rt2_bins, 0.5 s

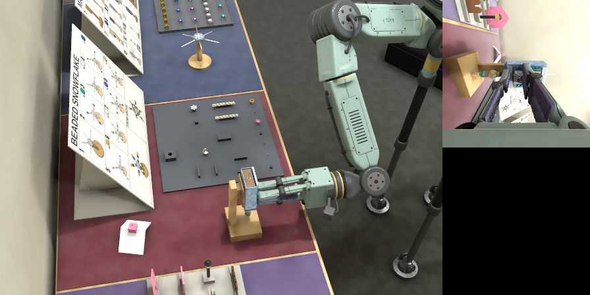R 763 359 114, 100 0 0, 0 0 100, 23. Base. Camera 980 1059 1110, -11 -65 -75, -98 17 0

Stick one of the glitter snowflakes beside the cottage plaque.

0 116 126 128 130 131 125 206 128 128 128
